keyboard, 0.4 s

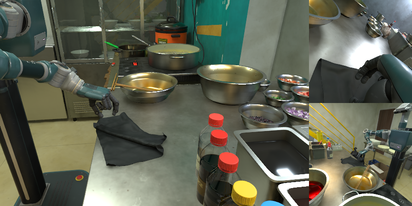R -181 388 739, 25 97 1, 96 -25 8, 35, tips 15 21 124, 23 72 126, 7 72 125, -10 41 66, -21 39 60. Camera 1253, 0 43 91, 100 0 0

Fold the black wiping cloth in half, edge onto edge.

> d86 r17 s31 k1 q9 j6 z2 thumb 0 -1 0 middle 0 1 0
